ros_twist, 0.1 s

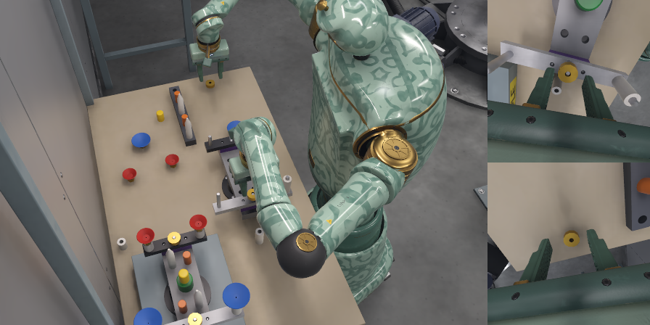R 402 -331 71, 0 -1 -100, 100 6 0, 50. L 353 148 135, -1 0 -100, -99 -17 1, 40. Base. Camera 503 857 1223, -10 -59 -80, -99 16 1

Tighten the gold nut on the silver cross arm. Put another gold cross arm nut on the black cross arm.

right_twist: {linear: {x: 0.005, y: -0.072, z: -0.044}, angular: {x: -0.02, y: 0.01, z: 0.16}}
right_gripper: {position: 0.050}
left_twist: {linear: {x: 0.000, y: 0.000, z: 0.000}, angular: {x: 0.00, y: 0.00, z: 0.00}}
left_gripper: {position: 0.040}
cmd_vel: {linear: {x: 0.000, y: 0.000}, angular: {z: 0.00}}
